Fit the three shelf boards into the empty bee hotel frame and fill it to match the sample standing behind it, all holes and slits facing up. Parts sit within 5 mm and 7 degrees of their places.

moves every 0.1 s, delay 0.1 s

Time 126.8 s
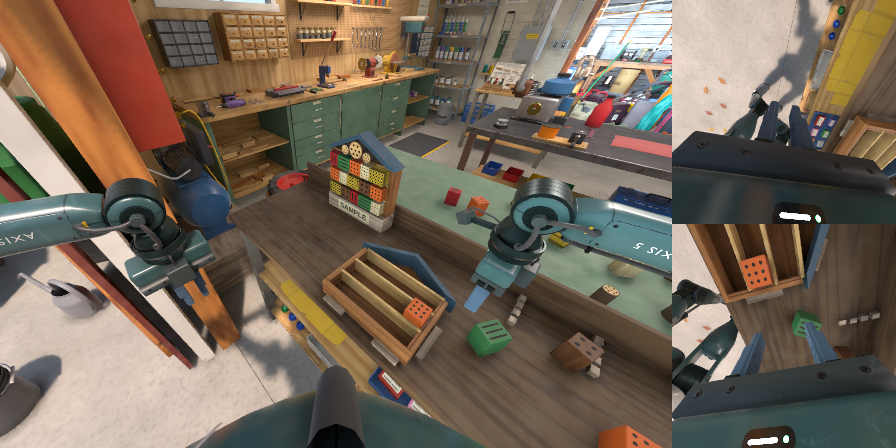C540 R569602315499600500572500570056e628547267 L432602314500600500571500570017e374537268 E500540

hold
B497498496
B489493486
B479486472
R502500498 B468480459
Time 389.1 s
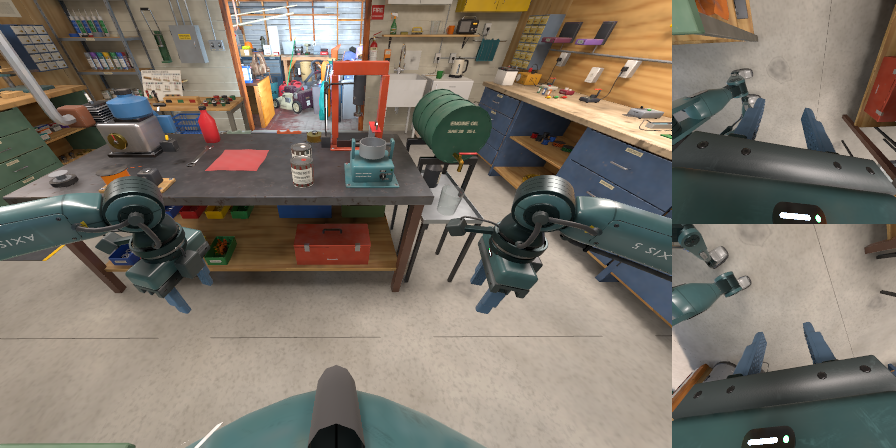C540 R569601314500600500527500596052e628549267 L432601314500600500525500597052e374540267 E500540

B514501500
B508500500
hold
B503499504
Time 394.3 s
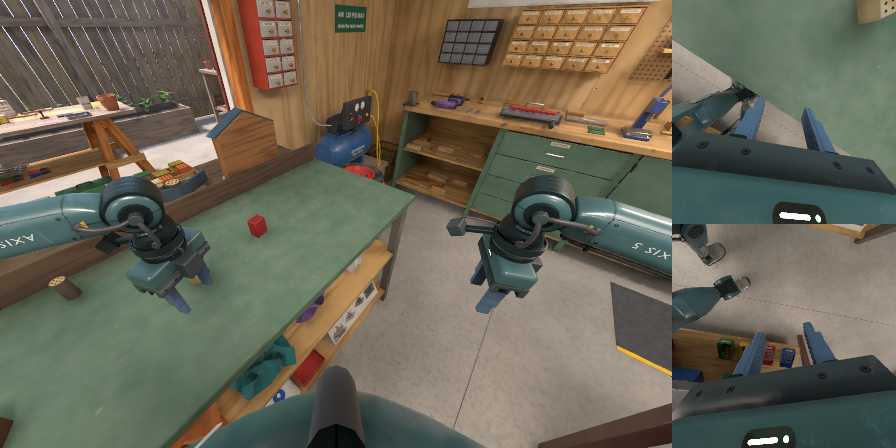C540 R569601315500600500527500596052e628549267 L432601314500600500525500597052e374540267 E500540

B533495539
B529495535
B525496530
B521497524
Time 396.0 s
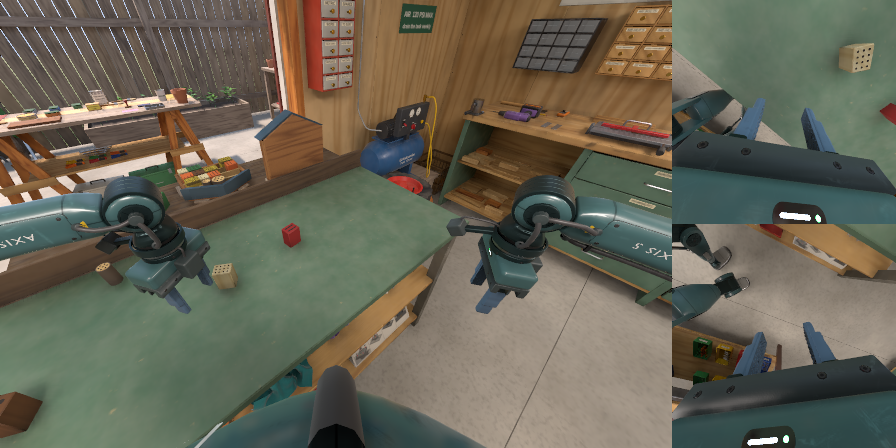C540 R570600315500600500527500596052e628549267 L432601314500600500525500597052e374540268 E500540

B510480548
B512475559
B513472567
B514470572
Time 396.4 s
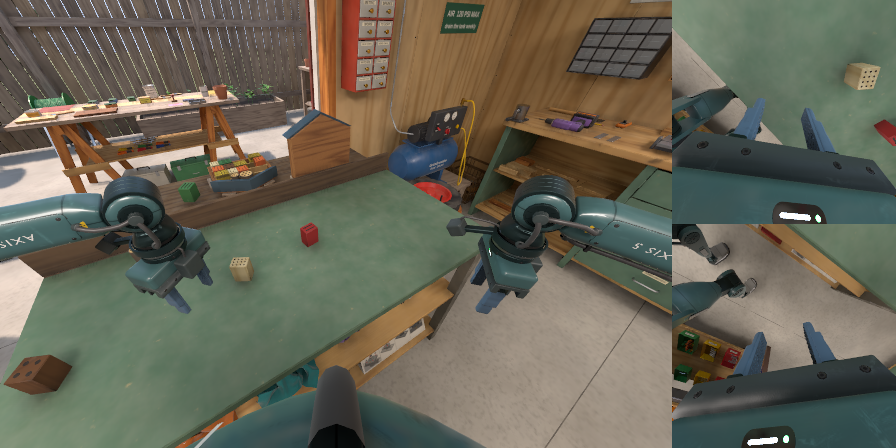C540 R569601315500600500527500596052e628549267 L432601314500600500525500597052e374540267 E500540

B516468577
B517467580
B516468579
B516468578
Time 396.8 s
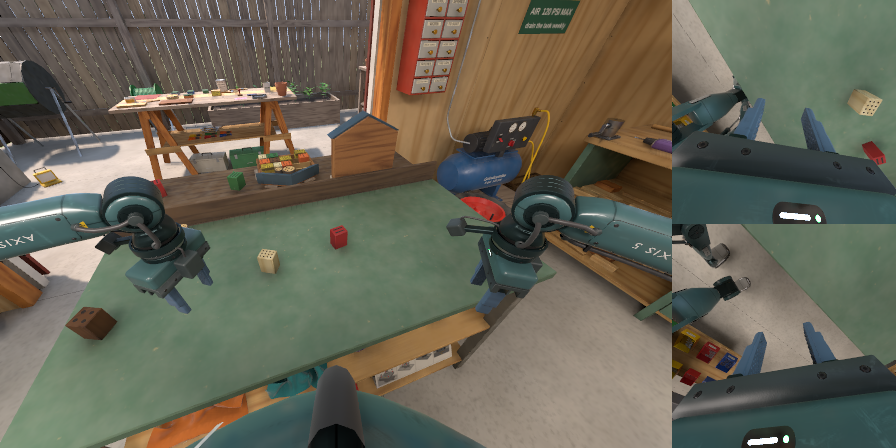C540 R569601315500600500527500596052e627549267 L432601314500600500525500597052e374540267 E500540

B515470573
B514473567
B511476558
B509480549
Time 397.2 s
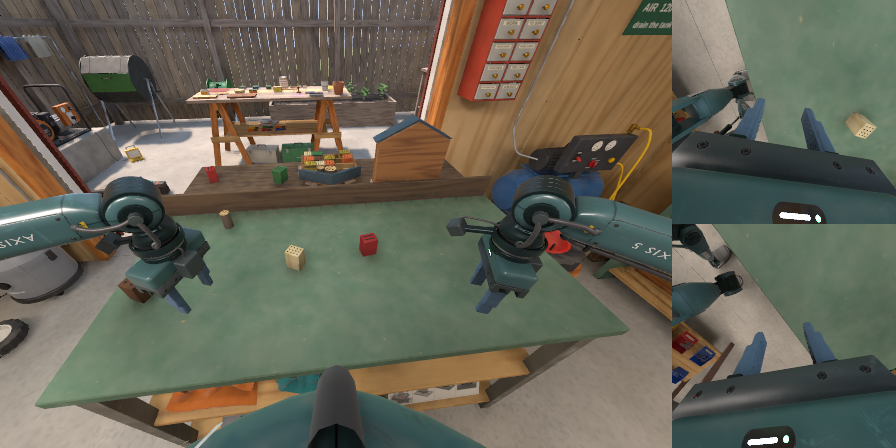C540 R569601315500600500527500596052e627549267 L432601314500600500525500597052e374540267 E500540

B507484539
B505489527
B503494514
hold
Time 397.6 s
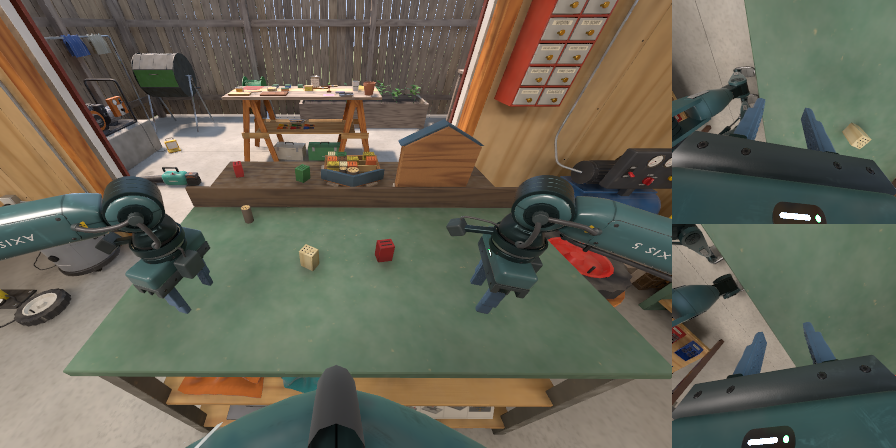C540 R569601315500600500527500596052e627549267 L432601314500600500525500597052e374540267 E500540

hold
hold
hold
R499501502500501500511 L502500502500499500512
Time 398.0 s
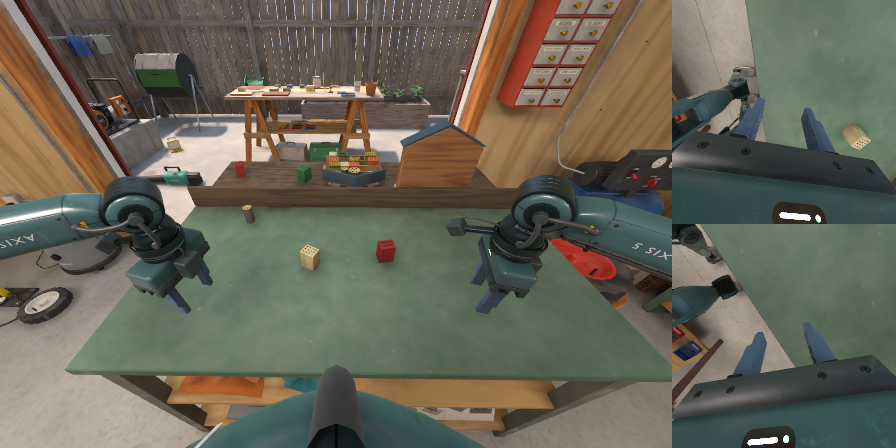C540 R569601315500600500526500596052e628549267 L432601314500600500525500597052e374540267 E500540

R494503512501506501500 L509503510500493500500
R489505523502512502500 L518505520500486500500
R485507531502516502500 L524507527500482500500
R484508533502517502500 L526508528500481500500
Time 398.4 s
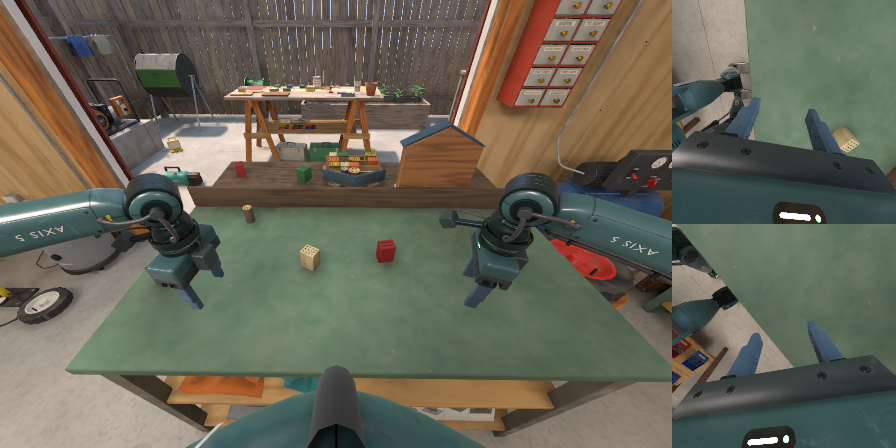C540 R565602323498600502541499591063e624552273 L438603321500600500509500600064e379541276 E500540

R483508534503518502500 L526507528500481500500
R483507534503518502500 L526507529500481500500
R483507534503518502500 L526507529500481499500
R484508534503517503500 L526508529501481499500
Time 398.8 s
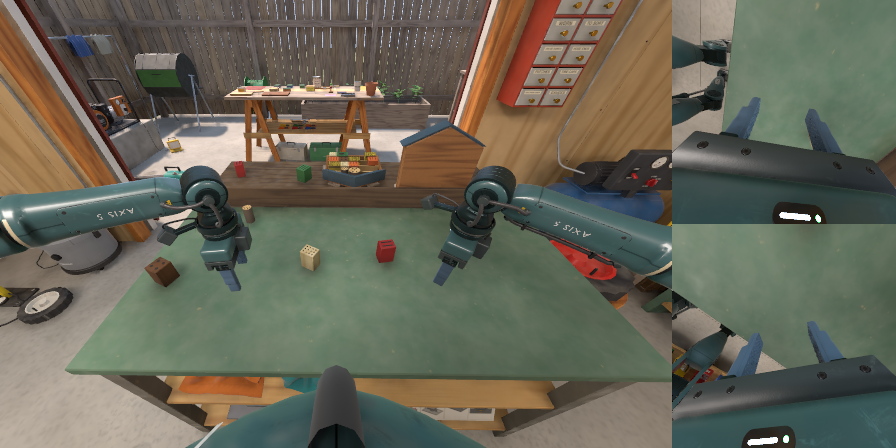C540 R558606337496600506563498578063e616555283 L449606334500600499481501598064e390543289 E500540

R484508534503517503500 L526507529501480500500
R484507534503518502500 L526507529500480500500
R484507534503518502500 L526507528500481500500
R483507534504518502500 L526508528501481500500
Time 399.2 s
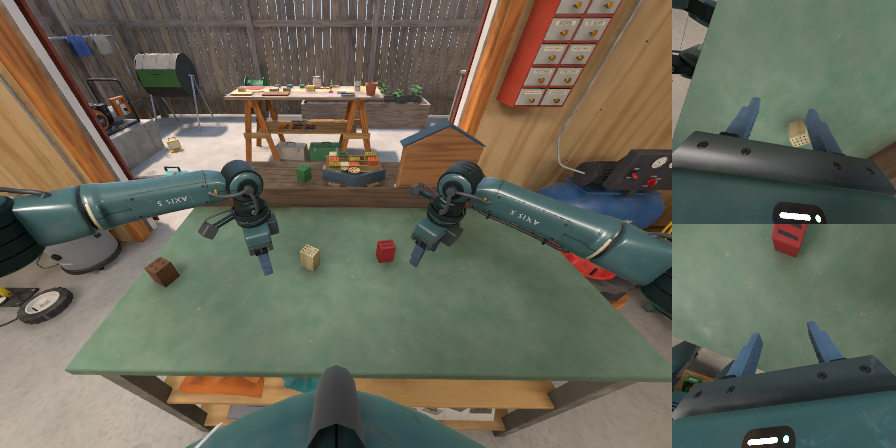C540 R551609351495599510581498559063e606558292 L459609346500600499454501589064e403545299 E500540

R484507534503518502500 L526507529501481500500
R484507534503518502500 L526507529501480500500
R484508534503517502500 L526507529500481500500
R484508533503517502500 L526508528500481499500
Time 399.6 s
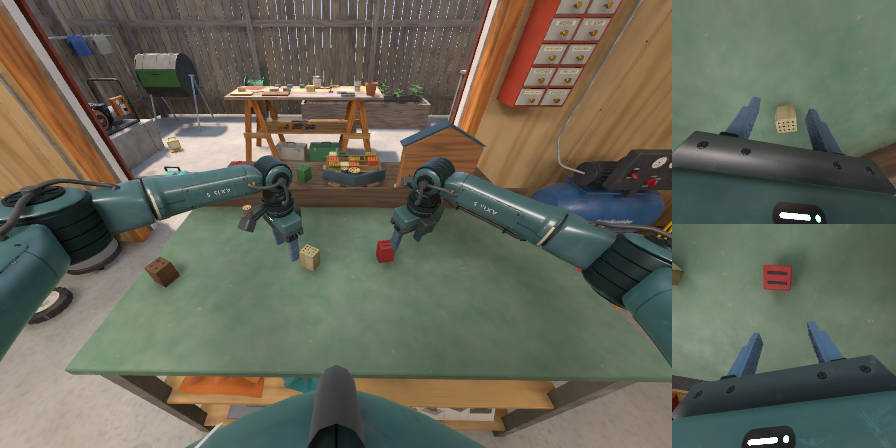C540 R545613365496599515593498536063e595560299 L470612358500600499431500572064e419548306 E500540

R487507528503517502500 L523507526501481499500
R489507523503517502500 L521507523501482500500
R492512519503512502500 L517510518501486500500
R493518516502506501500 L513515514501490500500
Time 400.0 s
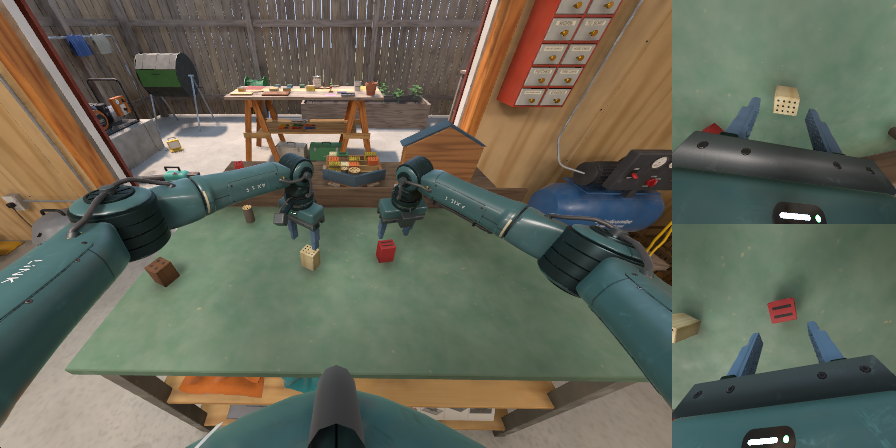C540 R540616376497598519599500514063e584561304 L479616368500600500415500552064e434550309 E500540

R495524511 L508522511
R497524505 L505525507
R500516501 L502518502500500500500
R500507500
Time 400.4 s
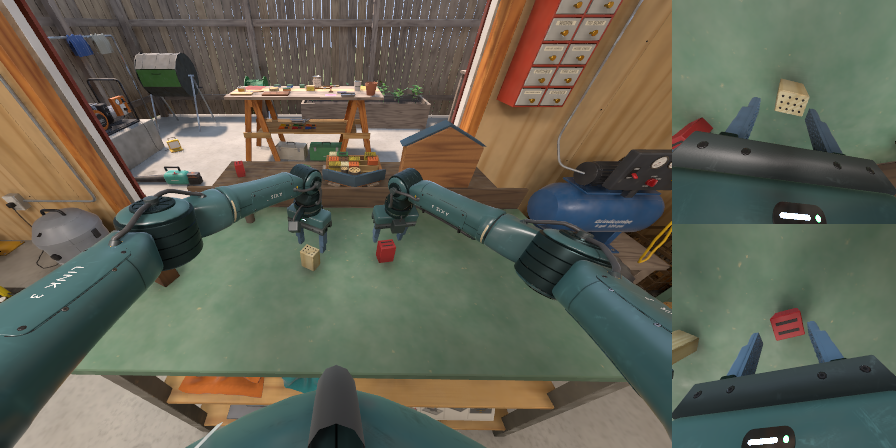C540 R538625378497598520599500513063e580564304 L481625371500600500413500548064e442555309 E500540

hold
hold
R502504501500499500500 L496504503500501500500
R504510502500498500500 L492509506
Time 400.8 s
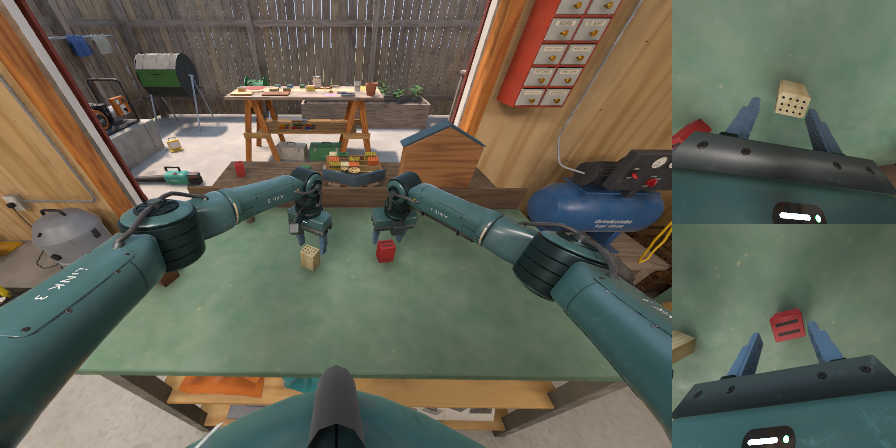C540 R539626379497598520599500513063e579565304 L481625371500600500413500549064e442555309 E500540

R503515502500498500500 L493515505500501500500
R501517501 L496517503
R500515501 L499517500
R501511500 L500513500
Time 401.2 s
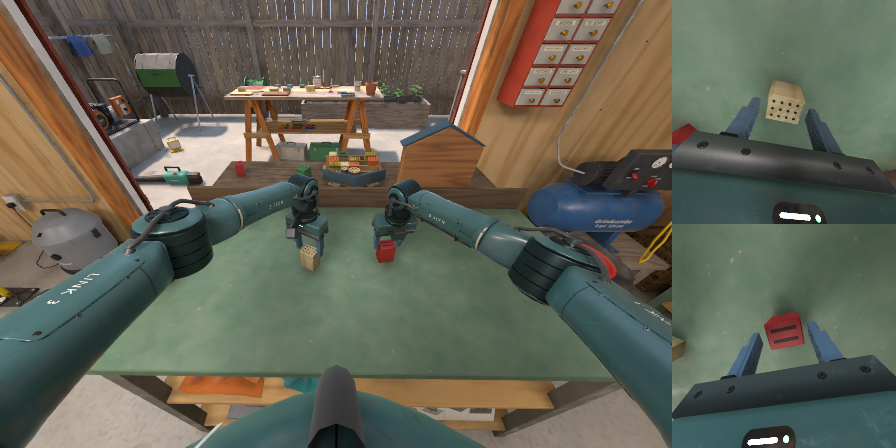C540 R539633379497598520599500515063e578567304 L479632373500600500413500550064e445558308 E500540

R500505500 L500507500
hold
hold
R500500500500500500460 L500500500500501500460
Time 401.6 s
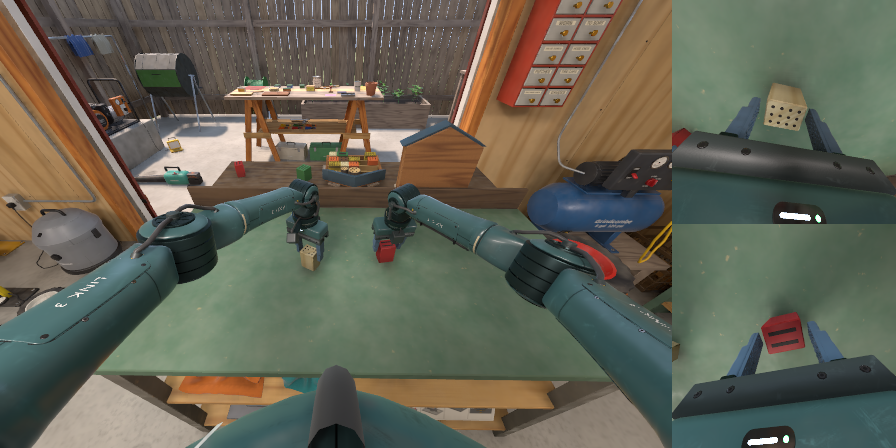C540 R539634379497598520599500515063e577568304 L479634373500600500413500550064e445559308 E500540

R500500500500500500460 L500500501500501500460
R500500500500500500460 L500500500500500500460
R500500500500500500460 L500500500500499500460
R500500500500500500490 L500500500500500500490
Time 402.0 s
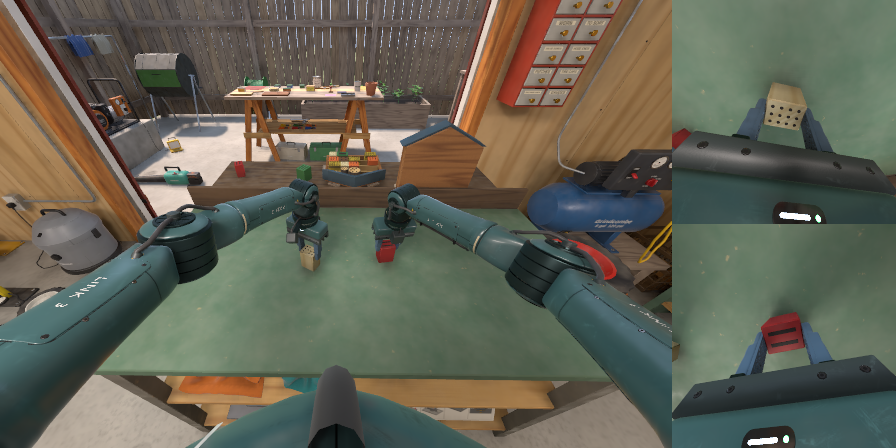C540 R539634379497598520599500515047e577568304 L479634373500600500413500550047e445559308 E500540

R500500500500500500490 L500500500500500500490
R500500500500500500490 L500500500500500500490
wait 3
R500499500 L500498500
R500492500 L500491500
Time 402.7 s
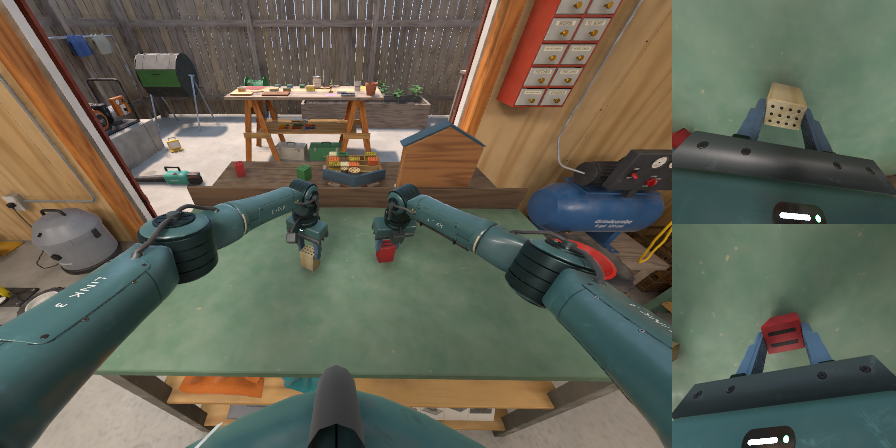C540 R539634379497598520599500515047e577568304 L478633373500600500413500550047e445559308 E500540

R500483500 L500482500
R500471500 L500470500
R500462500 L500460500
R500457500 L499455499
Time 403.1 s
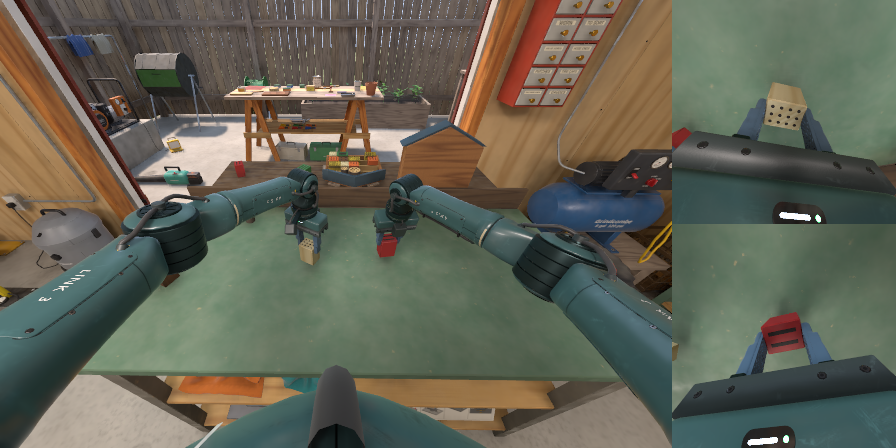C540 R539623379497598521599500515047e580563304 L479622373500600501413500550047e441553309 E500540

R501456497 L497455496
R506461488499498500500 L489461486500501500500
R510469477498495499500 L480471475500503500500
R516480464497491498500 L470482465499503500500e445486489
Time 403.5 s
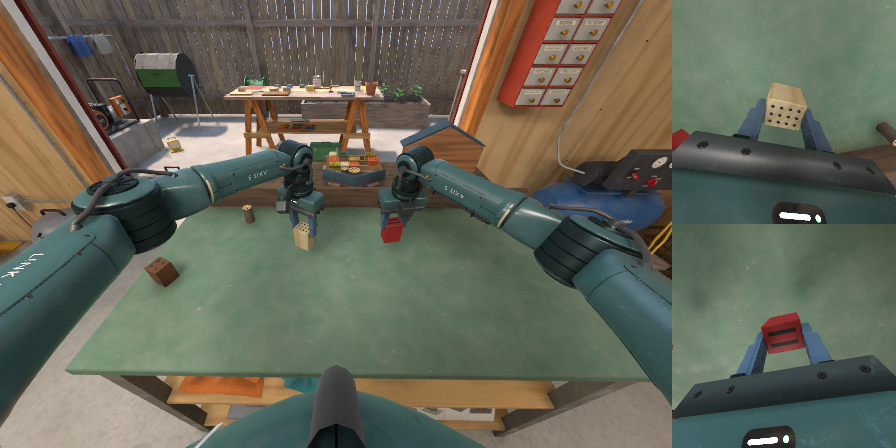C540 R542607375497598519598500518047e588557303 L474606367500600501414499551047e428545309 E500540

R520489455496488498500 L465491459499503500500
R523496450494487498500 L464497456499504500500
R524497449494487498500 L464498456499504500500
R523498449495487498500 L463498456499504500500
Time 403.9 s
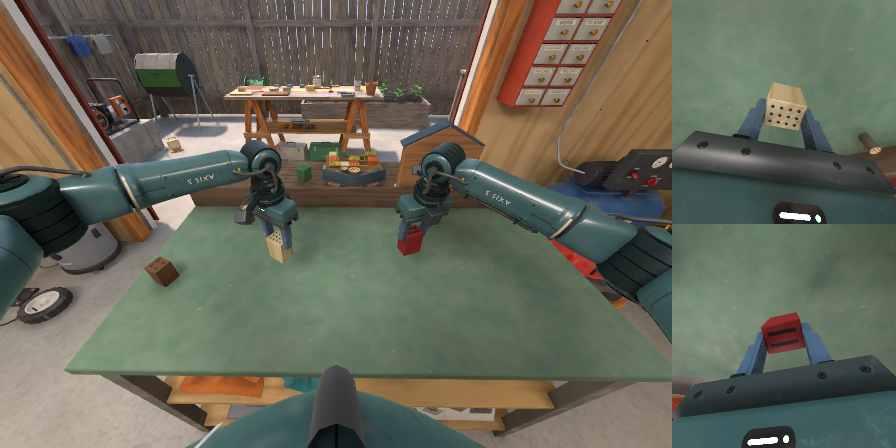C540 R551603355497599513594498535047e604556294 L460603350500600501417500556047e405542300 E500540

R523498448495488498500 L463498456499504500500
R524498447494488498500 L463497455499504500500
R524498448494487498500 L464497456499503500500
R524497448495487498500 L463498456499503501500
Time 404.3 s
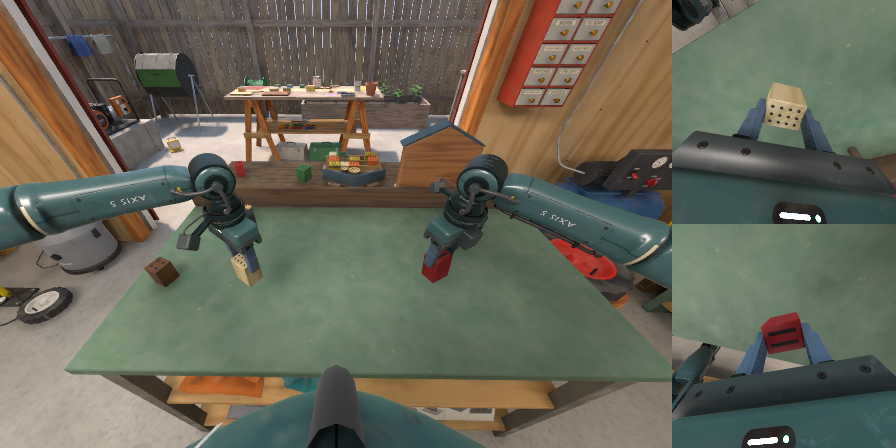C540 R561602334498600506586499551047e618555281 L445601331500600501420500560047e386541285 E500540

R522497450495488498500 L465498457499504501500
R519498457495490498500 L469498463499504500500
R515499468496492499500 L477498473
R508500483 L487500486500501500500
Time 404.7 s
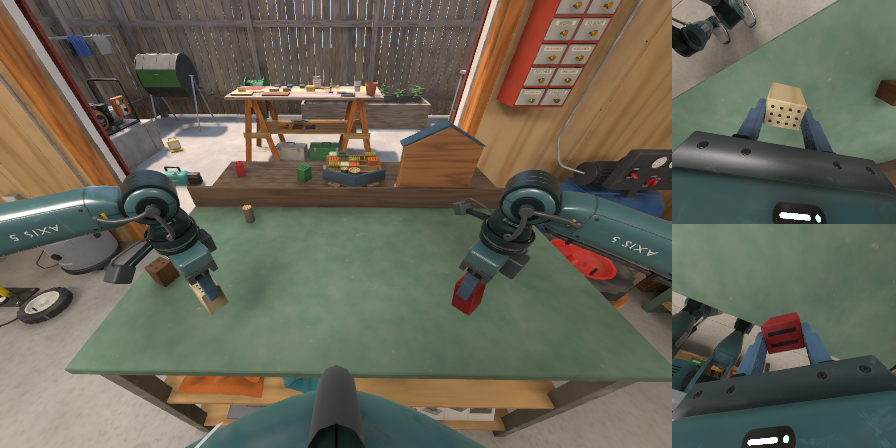C540 R569600316500600501577500563047e627552269 L433600316500600500423500564047e375541269 E500540

R503500494499498500500 L496500495
hold
hold
L500500500
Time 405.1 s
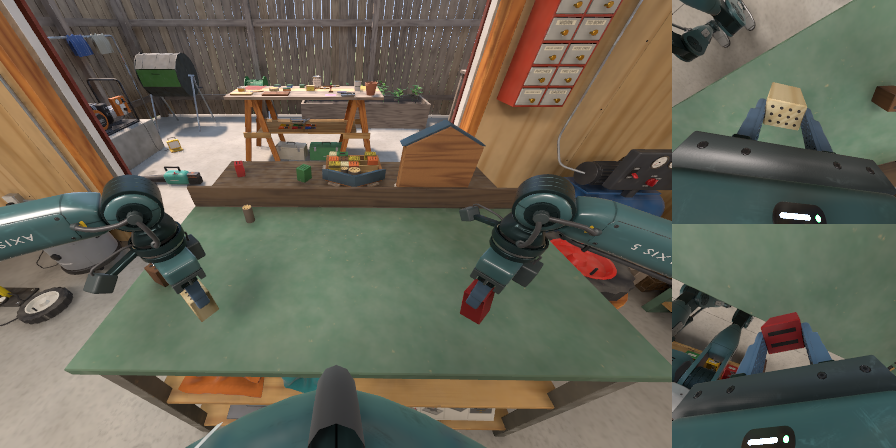C540 R570600315500600500576500565047e627551267 L432600314500600500423500564047e374541267 E500540

B500502505
B500506513
R499500500 B500510523
B499513533
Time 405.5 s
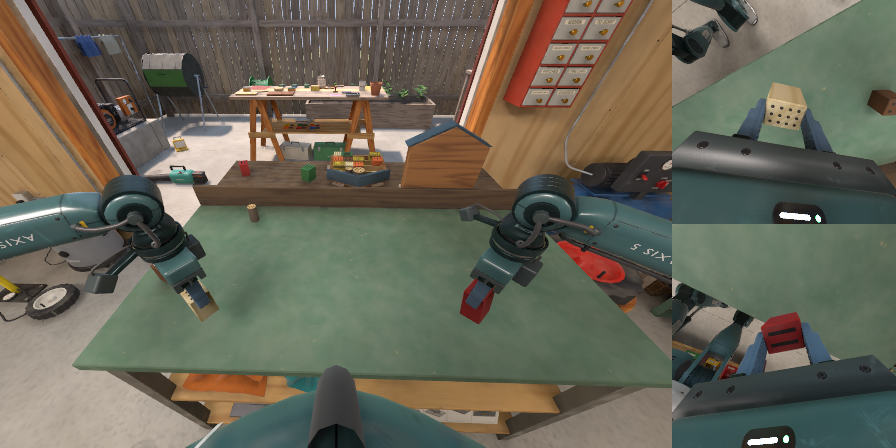C540 R569600315500600500576500565047e627551267 L432600314500600500423500564047e374541267 E500540

B499517542
B499520550
B499523558
B498526565
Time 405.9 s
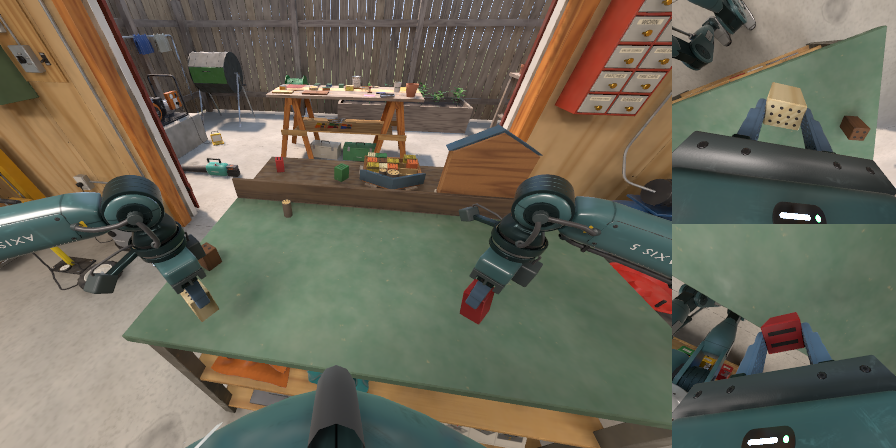C540 R569600315500600500576500565047e627551267 L432600314500600500423500564047e374541267 E500540

B498528570
B497530575
B497531580
B497532582
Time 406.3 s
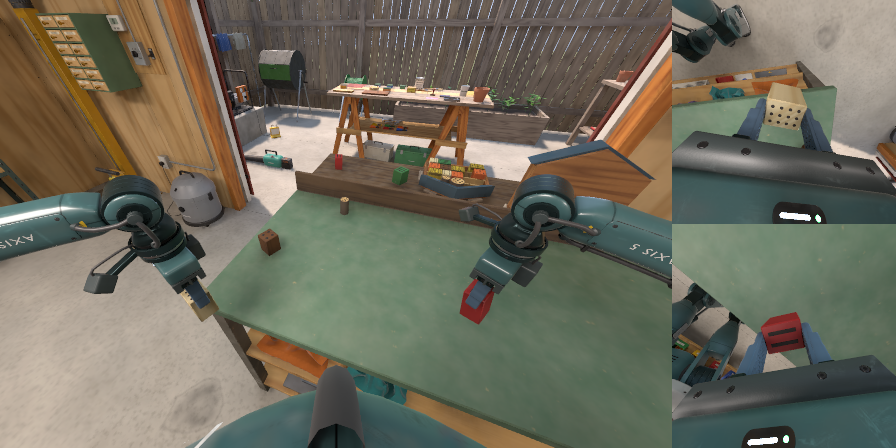C540 R569600315500600500576500565047e627551267 L432600314500600500423500564047e374541267 E500540

B497533584
B497534585
B497533583
B498532580
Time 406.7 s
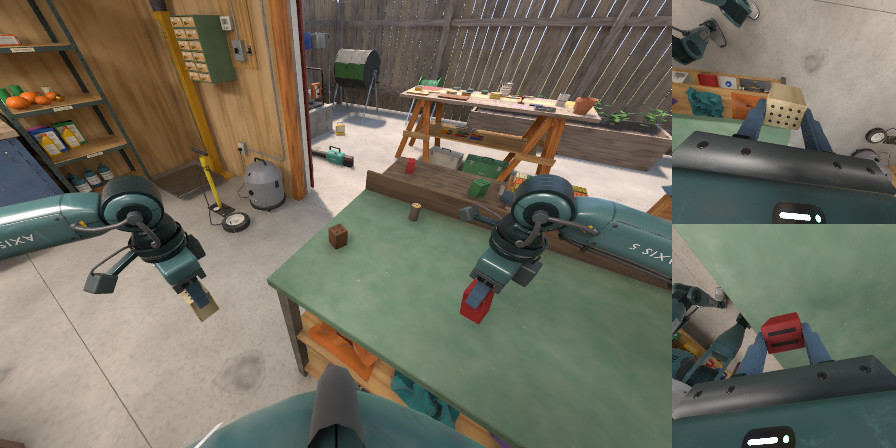C540 R569600315500600500576500565047e628551267 L432600314500600500423500564047e374541267 E500540

B498531578
B498529574
B498527569
B498525562
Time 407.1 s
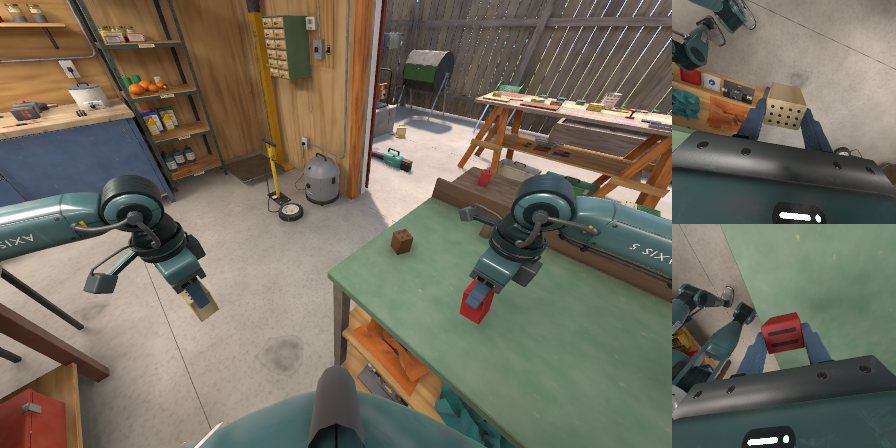C540 R569600315500600500576500565047e627551267 L432600314500600500423500564047e374541267 E500540

B498522554
B499519547
B500515538
B500511529
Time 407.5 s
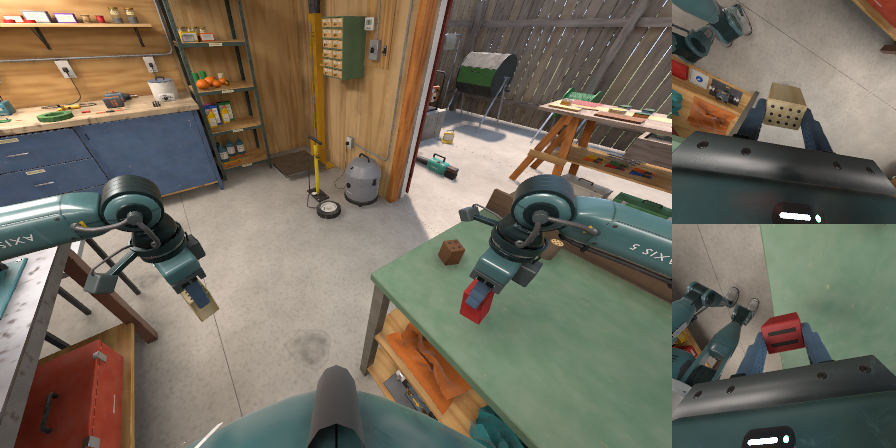C540 R570600315500600500576500565047e628551267 L432600314500600501423500564047e374541267 E500540

B500508520
B500504510
B504502507
B513503515
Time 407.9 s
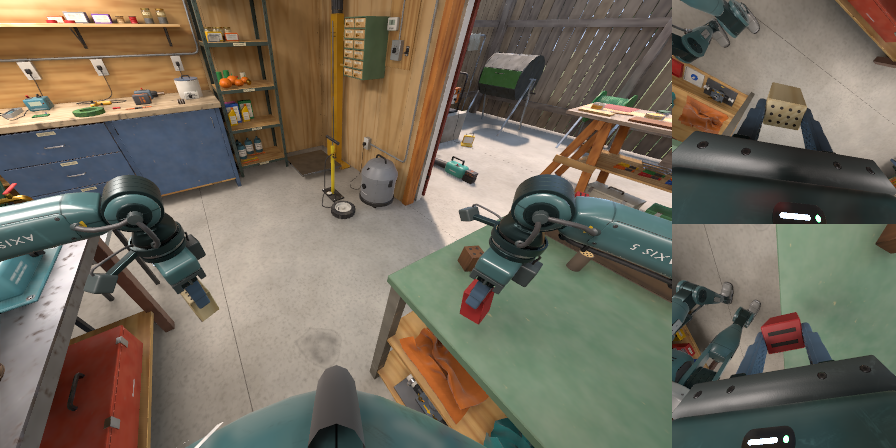C540 R569600315500600500576500565047e627551268 L432600314500600501423500564047e374541268 E500540

B526507531
B538512546
B548516557
B555519566
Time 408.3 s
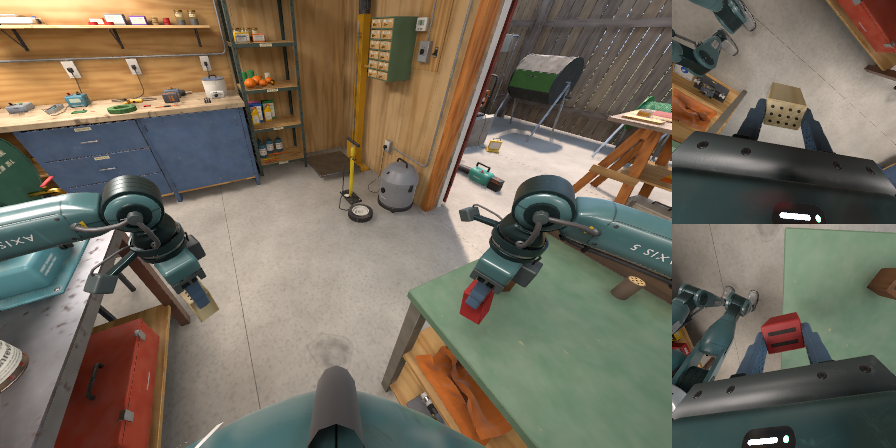C540 R569600315500600500576500565047e627551267 L432600314500600501423500564047e374541267 E500540

B560521573
B562522576
B561521575
B558520571
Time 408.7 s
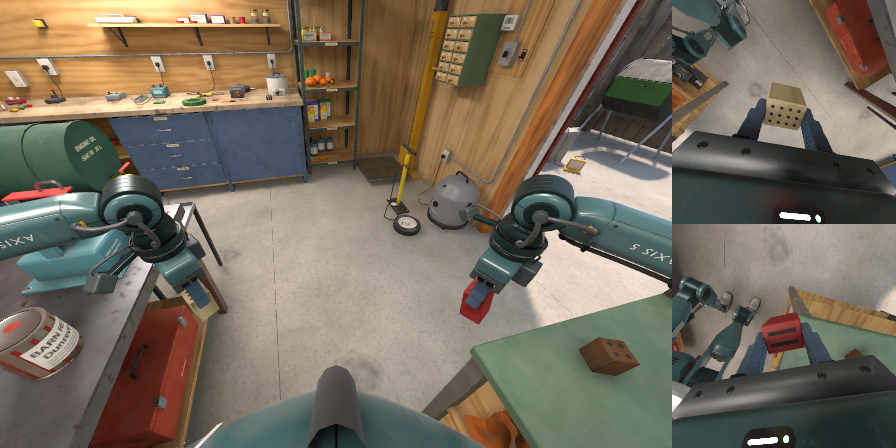C540 R569600315500600500576500565047e627551267 L432600314500600500423500564047e374541267 E500540

B552517564
B544514554
B534511542
B523507528
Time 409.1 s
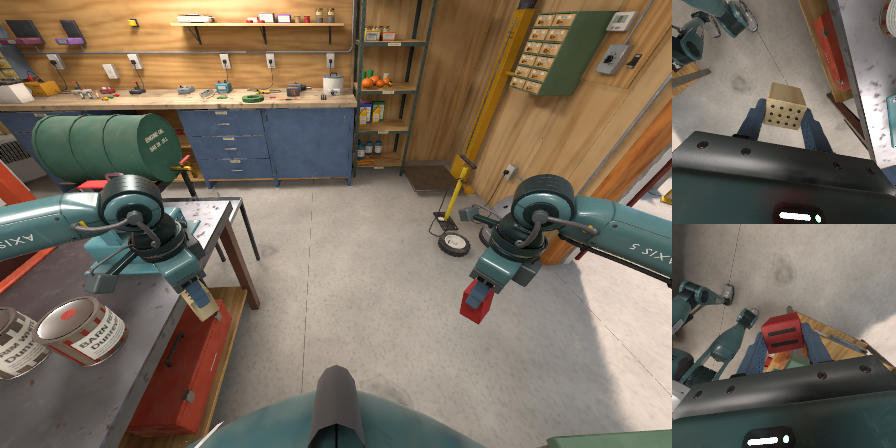C540 R569600314500600499576500565047e627551267 L432601314500600500423500564047e374541267 E500540

B510503512
B503500500
B504500493
B510500489
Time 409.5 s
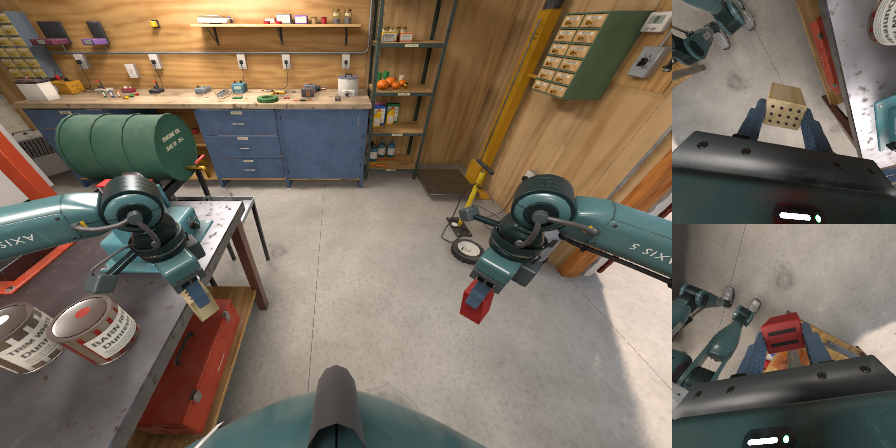C540 R569600315500600500576500565047e627551268 L432600314500600501423500564047e374541268 E500540

B517501484
B522501480
B526501475
B530500470
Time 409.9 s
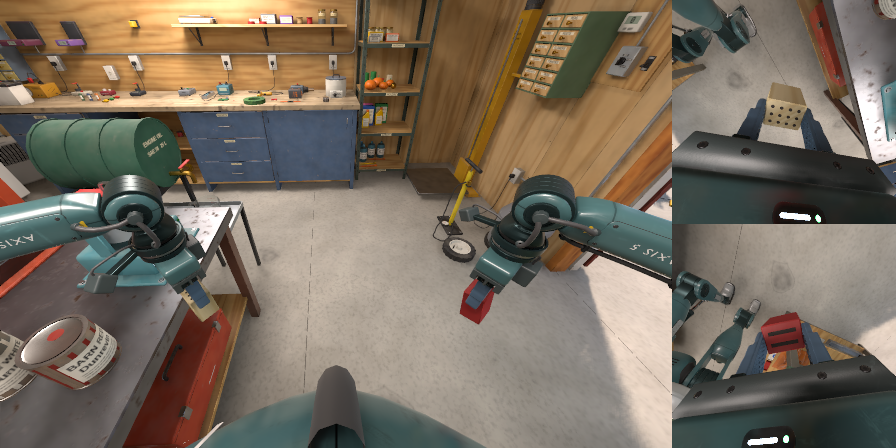C540 R569600315500600500576500565047e627551267 L432600314500600501423500564047e374541267 E500540

B535500466
B539501462
B543501457
B547500453
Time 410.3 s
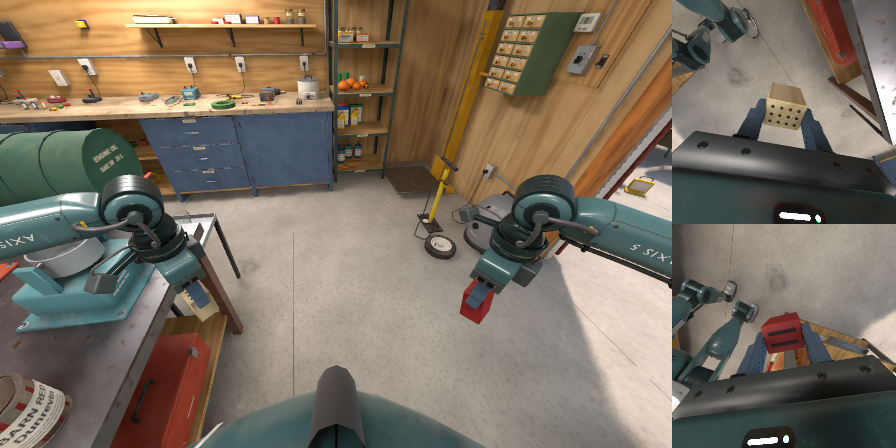C540 R569600315500600500576500565047e627551267 L432600314500600500423500564047e374541267 E500540

B551500450
B555500446
B558500442
B560499440
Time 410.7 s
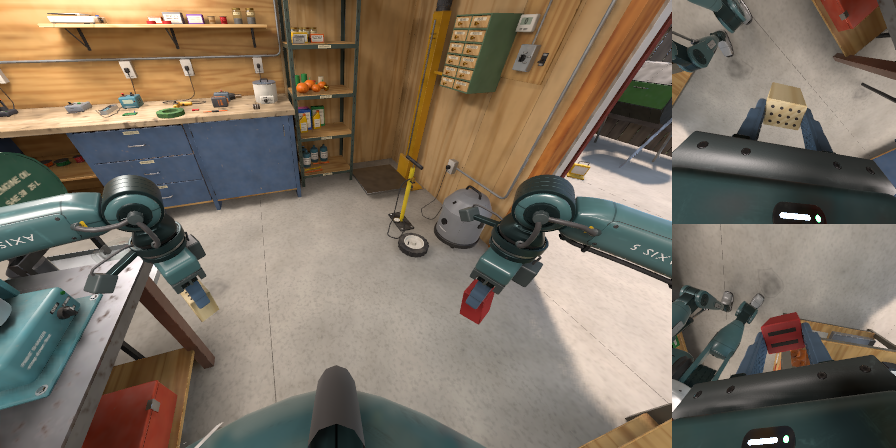C540 R569600315500600500576500565047e628551267 L432600314500600500423500564047e374541267 E500540

B563499437
B566499434
B569499432
B572499429
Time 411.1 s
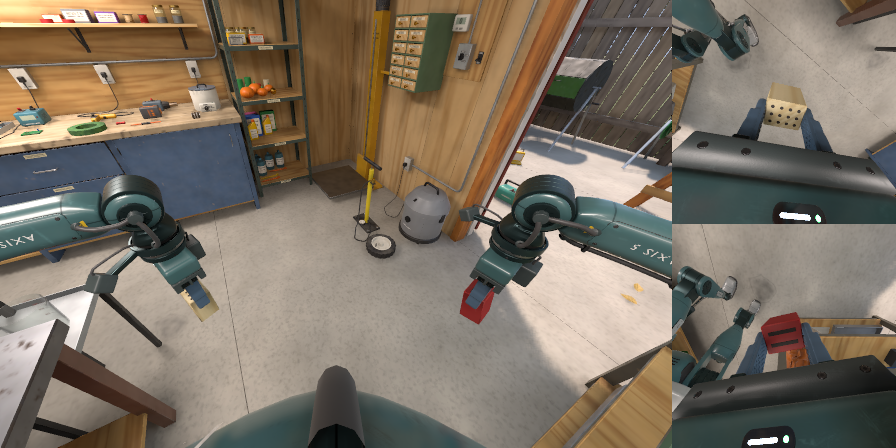C540 R569600315500600500576500565047e628551267 L432600314500600500423500564047e374541267 E500540

B574499427
B575498425
B576498424
B577498423
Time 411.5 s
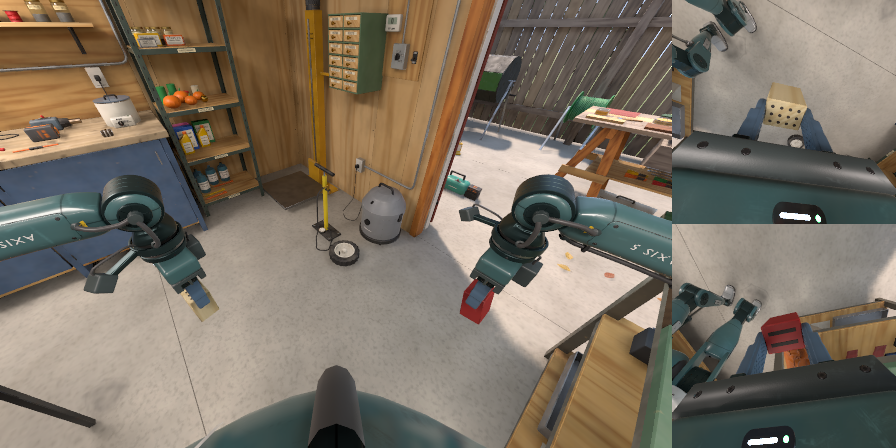C540 R569600315500600500576500565047e628551267 L432600314500600500423500564047e374541267 E500540

B578499423
B579498422
B577498423
B578498422
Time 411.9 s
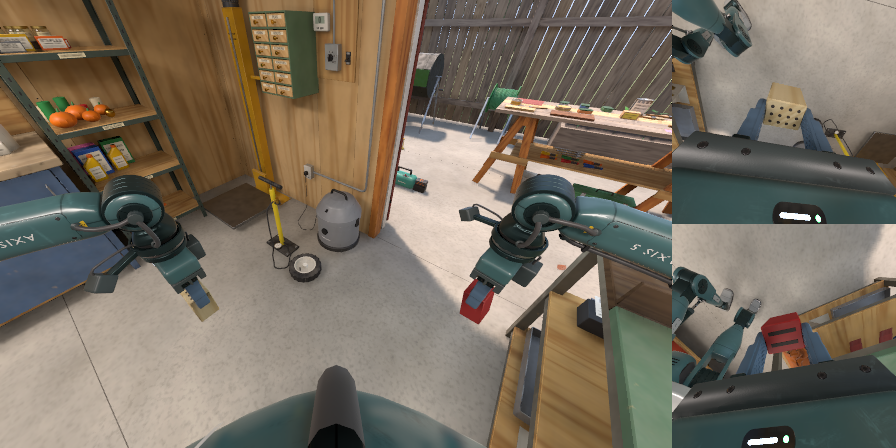C540 R570600315500600500576500565047e628551267 L432600314500600500423500564047e374541267 E500540

B576498424
B577498423
B576498425
B574499427
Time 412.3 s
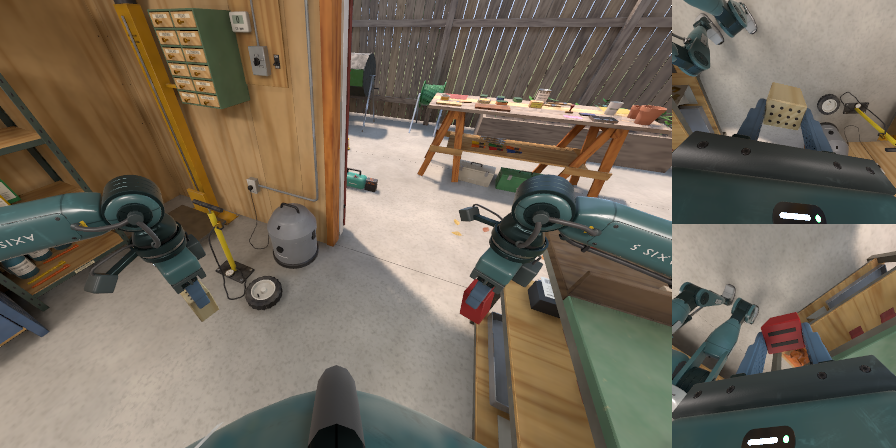C540 R569600315500600500576500565047e627551267 L432600314500600500423500564047e374541267 E500540

B572499428
B569499430
B568499432
B565499435
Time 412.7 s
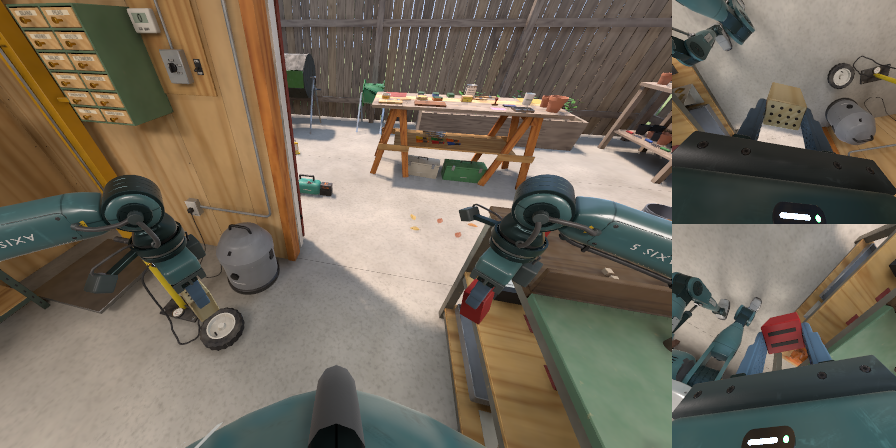C540 R569600315500600500576500565047e627551267 L432600314500600500423500564047e374541267 E500540

B562500439
B559500441
B556500445
B552500448
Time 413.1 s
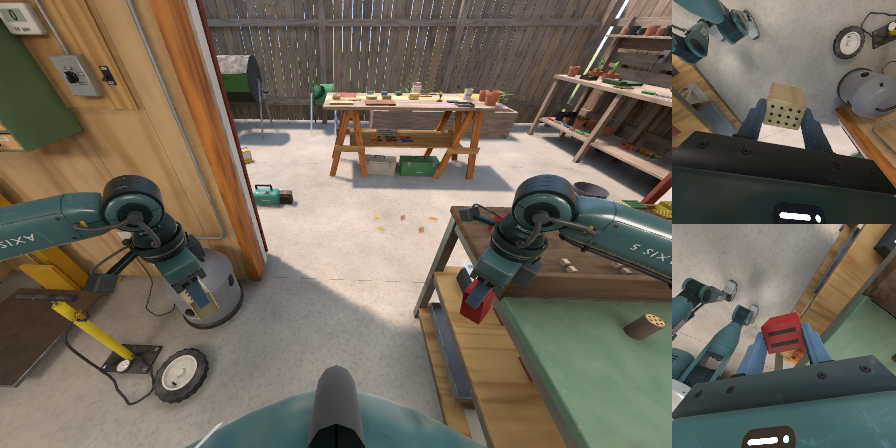C540 R569600315500600500576500565047e627551267 L432600314500600500423500564047e374541267 E500540

B549500451
B545500455
B541500460
B537501464
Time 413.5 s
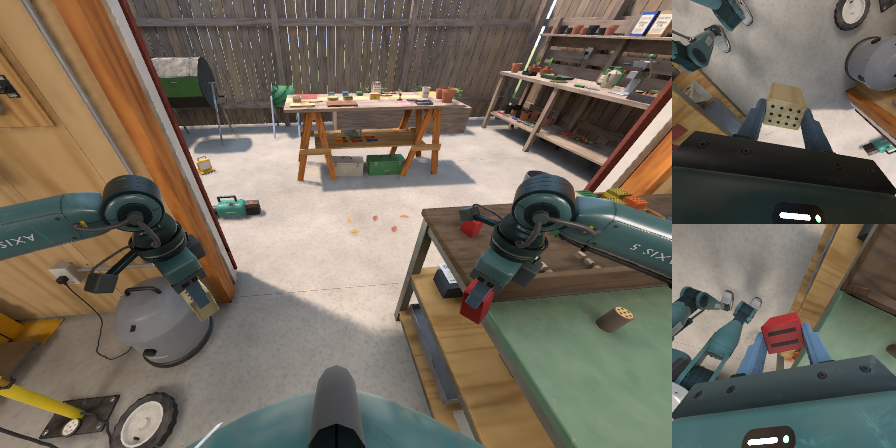C540 R569600315500600500576500565047e627551267 L432600314500600500423500564047e374541267 E500540

R500500500 B531501468
B527501473
B523501477
B519501482
